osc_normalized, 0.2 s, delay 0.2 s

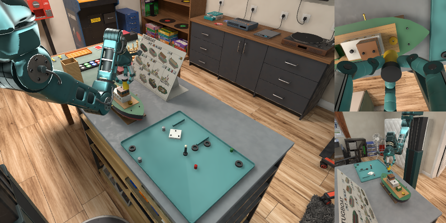R 486 283 1062, 0 -1 -100, -68 -73 1, 24, tips 0 -19 152, 18 11 152, -18 10 152. Base. Camera 42 -527 1586, 52 58 -63, 75 -67 0

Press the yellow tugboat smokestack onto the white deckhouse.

[0.015, 0.219, -0.116, -0.007, -0.003, 0.160, 0.88, 0.000, 0.000, 0.000, 0.000, 0.000, 0.000, 0.000, 0.000, 0.000, 0.000, 0.000, 0.000]
